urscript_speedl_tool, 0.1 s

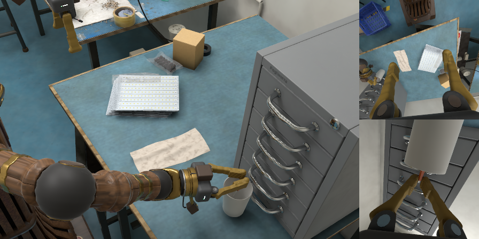R 164 780 532, 97 14 18, -19 0 98, 7. L -267 558 797, 0 100 0, -51 0 86, 100. Camera 918, 1 73 68, 100 -2 0

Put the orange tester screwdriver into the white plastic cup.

speedl(in_tool([0.060, 0.001, -0.005, 0.00, 0.00, 0.00]), a=5) # right
rq_move(238) # right
speedl(in_tool([0.000, 0.000, 0.000, 0.00, 0.00, 0.00]), a=5) # left
rq_move(0) # left
